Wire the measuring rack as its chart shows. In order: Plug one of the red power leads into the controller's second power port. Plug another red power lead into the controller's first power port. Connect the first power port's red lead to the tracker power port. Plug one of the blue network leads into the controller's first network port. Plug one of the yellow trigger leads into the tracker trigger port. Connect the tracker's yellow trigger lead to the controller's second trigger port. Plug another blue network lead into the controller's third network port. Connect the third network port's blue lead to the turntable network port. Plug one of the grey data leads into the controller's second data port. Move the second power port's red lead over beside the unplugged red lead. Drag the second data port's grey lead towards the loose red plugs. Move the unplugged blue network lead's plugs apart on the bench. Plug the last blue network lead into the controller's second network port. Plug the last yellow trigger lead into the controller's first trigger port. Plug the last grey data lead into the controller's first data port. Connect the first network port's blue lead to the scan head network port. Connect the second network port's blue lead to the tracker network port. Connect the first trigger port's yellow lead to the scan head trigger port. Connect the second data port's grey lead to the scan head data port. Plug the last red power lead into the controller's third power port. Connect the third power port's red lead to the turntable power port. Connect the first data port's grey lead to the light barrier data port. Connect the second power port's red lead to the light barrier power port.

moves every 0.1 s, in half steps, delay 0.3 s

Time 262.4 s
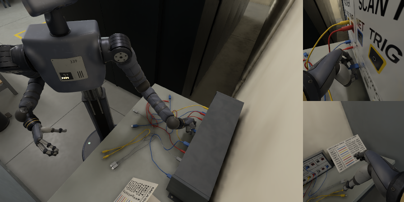C550 R396683339589546498508480402096t515488623i521606624m504606625r487607622l472604602e333672440 L573729381547585478450505413004t516466607i518440610m507455562r490457556l478458551e490686434

Le501504482
hold
hold
hold
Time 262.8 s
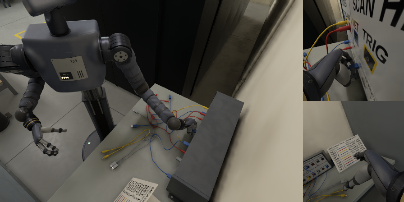C550 R396683339589546498508480402096t515488623i521606624m504606625r487607622l472604602e333672440 L574729380547586478450505413003t515466606i518439610m507455562r490457556l478458551e488687430

L504498495t503487493i503516491
L497498502500500500500t500499500i500501500
L495500504t500501500i500498500
Lt500503500i500497500
Lt500504501i500496500
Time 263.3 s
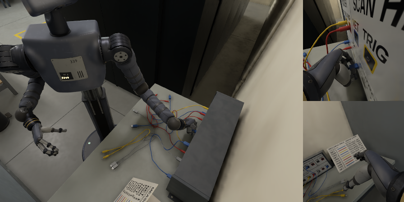C550 R396683339589546498508480402096t515488623i521606624m504606625r487607622l472604602e333672440 L574729380547585478450505413004t515466606i518439610m507455562r490457556l478458551e488687431

Lt500508500i499492499m500501503r500501502l500501501
L501500502t501505500i499494498m500501507r500502506l501503503
L501500502i500498498m500501509r500501504l500501504
Lt501501500r500501503l500501503
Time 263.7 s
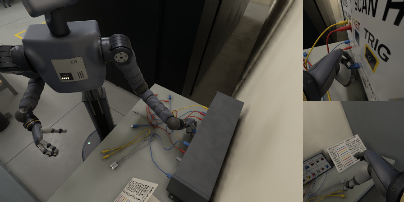C550 R396683338589546498508480402096t515488623i521606624m504606625r487607622l472604602e333672440 L573729380547585478450505413008t515469607i517435610m507455562r490457556l478458551e487687431

L490484503t501501500m500500505r500501505l500499504
L476458511500502500500l501501505
L448446517498512501500t501498499i500502499r500500504
L416450518496524501500t501493498i501507497m500500499r500499500l501501501
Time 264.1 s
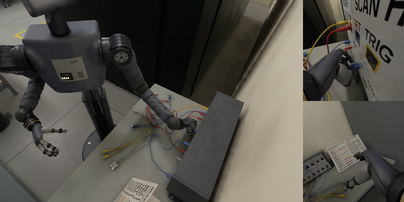C550 R396683338589546498508480402096t515488623i521606624m504606625r487607622l472604602e333672440 L573729380547585478450505413015t516474607i517430608m507457570r490459560l478460554e487687431

L392458516496536501500t500498499i500503499m500500501r500500501l500500501e440476600
L384464512496544501500t501494498i501506498m500500498r500500499l500500499e456456618
L381476504497550502500t500501501i500501501m500500501r500500501l500500501e479438623
L383486497497554502500t501496499i501505499m500500498r500500498l500500498e484432612
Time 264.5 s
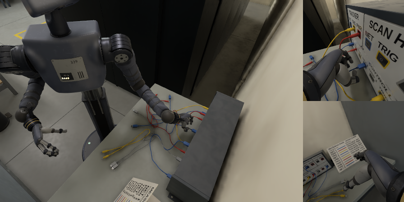C550 R396683338589546498508480402096t515488623i521606624m504606625r487607622l472604602e333672440 L562720383544585473443504418012t517472606i517434607m507457573r490460565l479461559e480686441

L388498491497556502500t500503502i499497502m500500502r500500501l500500501
L395506486498558501500t500503501
L400510483498560501500
L403512480498558501500
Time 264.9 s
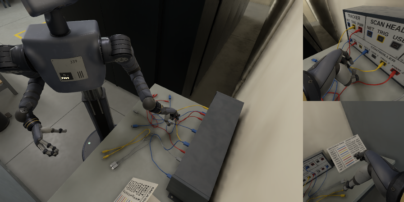C550 R396683338589546498508480402096t515488623i521606624m504606625r487607622l472604602e333672440 L540714384533585459421502439007t517469605i518437607m507457573r490460565l479461559e473675466

L403514477500558503500
L402518473500558503500
L399520465498558501500e533482508
L398524457500560500500e537500492
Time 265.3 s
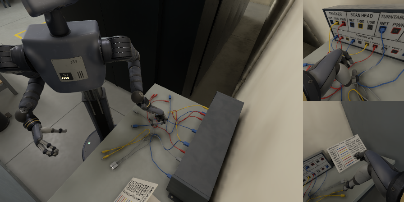C550 R396683338589546498508480402096t515488623i521606624m504606625r487607622l472604602e333672440 L516715381513585449403501477010t517472606i517435608m507457574r490460566l478461560e473662479

L397528449498558501500
L398530444498556501500
L399532438498556501500
L399534435498554501500e547550433
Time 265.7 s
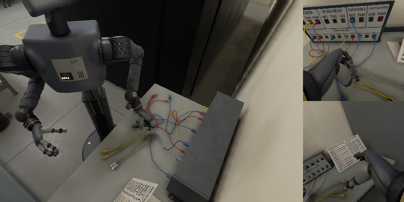C550 R396683338589546498508480402096t515488623i521606624m504606625r487607622l472604602e333672440 L491719373487585449403500525011t517472606i517435608m507457574r490460566l478461560e480658481

L401534431498552501500e539554421
L401534431500550503500e540554410
L415530439501544502500e536544411
L435522453500536500500e528532427
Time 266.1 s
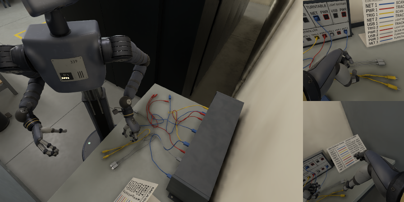C550 R396683338589546498508480402096t515488623i521606624m504606625r487607622l472604602e333672440 L469726360468584457421501561011t517472606i517435608m507457574r490460566l478461560e490667470

L458514471500524500500
L479508486500512500500
L492504493
hold
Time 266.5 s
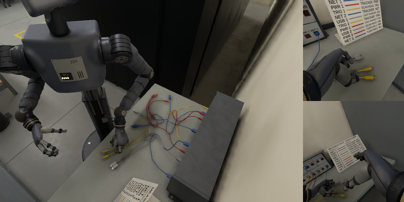C550 R396683338589546498508480402096t515488623i521606624m504606625r487607622l472604602e333672440 L450732348455584469444501583011t517472606i517435608m507457574r490460566l478461560e496676453

hold
hold
L483518490501502502500
L468534481501504502500
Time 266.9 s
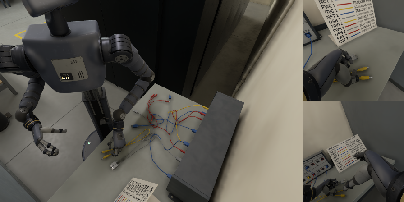C550 R396683338589546498508480402096t515488623i521606624m504606625r487607622l472604602e333672440 L447733346454584472449501586011t517472606i517435608m507457574r490460566l478461560e497678449

L464538479
L470538483500502500500
L479534488
L489526496
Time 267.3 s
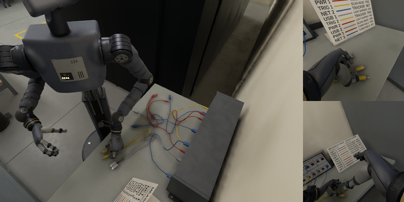C550 R396683338589546498508480402096t515488623i521606624m504606625r487607622l472604602e333672440 L442738344453584473450500587011t517472606i517435608m507457574r490460566l478461560e494680447

L497516500
Lt499496501i501505500
Lt498496501
Li501505500
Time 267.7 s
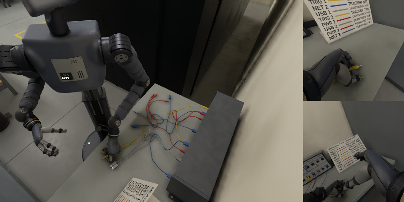C550 R396683339589546498508480402096t515488623i521606624m504606625r487607622l472604602e333672440 L438743341452583473451500587010t519471605i517435608m507457574r490460566l478461560e490683443

Lt497498501i500505500
Li500505500
Lt497498501i501505500
Lt497497500i501506499
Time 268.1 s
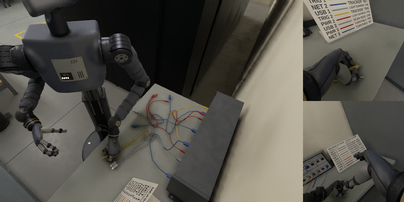C550 R396683338589546498508480402096t515488623i521606624m504606625r487607622l472604602e333672440 L438743341452584474451499587004t520467606i518440608m507457574r490460566l478461560e490683442

Lt497497498i501505497m500500499
Lt499488493i503513491m500500497r500500498l501500498
Lt500479486i505520484r500500497
Lt500477484i505522482m500500497l501499497
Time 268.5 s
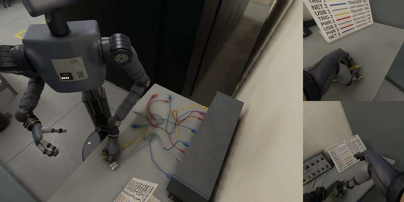C550 R396683338589546498508480402096t515488623i521606624m504606625r487607622l472604602e333672440 L438743341452584473451499587000t521466607i519443609m507457574r490460566l478461560e490683442

Lt500475484i506524482m500500497r500500497
Li506524481m500500497r500500497l501500497
Lm500500497l500500498
Lm500500497r500500497l500500498
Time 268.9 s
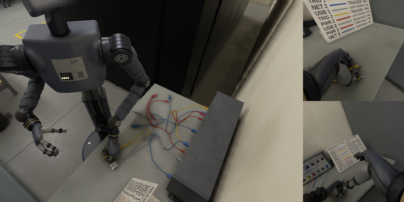C550 R396683338589546498508480402096t515488623i521606624m504606625r487607622l472604602e333672440 L438743341452584473451500587000t521465606i519444609m507457571r490460563l479460557e489683443

Lm500500497l500500498
L502508499
L507506492m500500497r500499498l500499498
L510504487
L512502483e500502490
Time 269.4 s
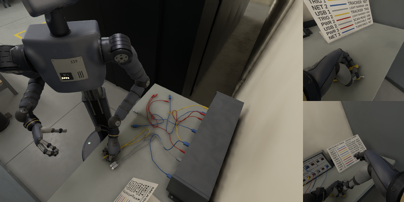C550 R396683338589546498508480402096t515488623i521606624m504606625r487607622l472604602e333672440 L438743341452583473451500587000t521465606i518444609m507457567r490460559l479460554e489683443

L510502487t500486492i503513491
L507502492t500500499i500500501m500500501r500501501l500501501
Lt500502500i500498500
Lt500503500i500497500
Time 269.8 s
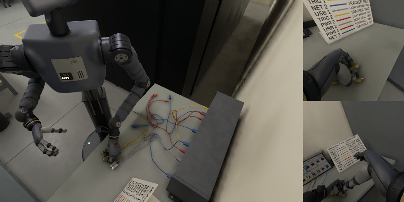C550 R396683338589546498508480402096t515488623i521606624m504606625r487607622l472604602e333672440 L439743339452584473451500587000t521466607i518444609m507457564r490459558l478459552e490684441

Lt500504500i499495499
Lt499507501i499491499m500500504r500500502l501500502
Lt497504500m500500506r500500503l500500503
Lm500500506r500501503l500500503
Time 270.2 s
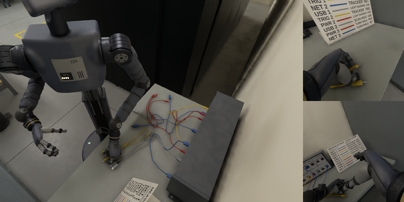C550 R396683338589546498508480402096t515488623i521606624m504606625r487607622l472604602e333672440 L440743338452584473451500587002t521467607i518443609m507457565r490460558l478460553e490684440

Li500499500m499500505r500500502l500500503
Lt498499500m499500504r500500502
L500502500r500500502
L500506500r500500502l500500502
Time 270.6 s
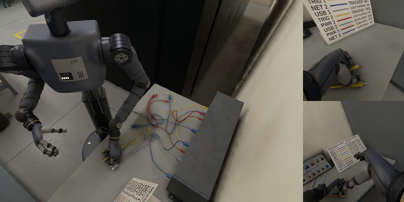C550 R396683338589546498508480402096t515488623i521606624m504606625r487607622l472604602e333672440 L441743338452584473451500587012t519472607i517434608m507457570r490461561l478460556e490684440

L500508500t500495500i501505500r500499503
Li500505500
Li500505500
Li501505500
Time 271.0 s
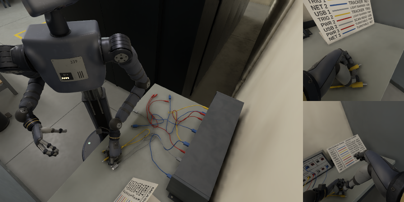C550 R396683338589546498508480402096t515488623i521606624m504606625r487607622l472604602e333672440 L440744338452584473451500587011t517471607i518434608m506457574r491461564l478460558e490684440

Lt500499500i501505500
Lt500498500i501505500
Lt500498498i500505498
Lt501487493i502513492m500500498r500500498l501500498
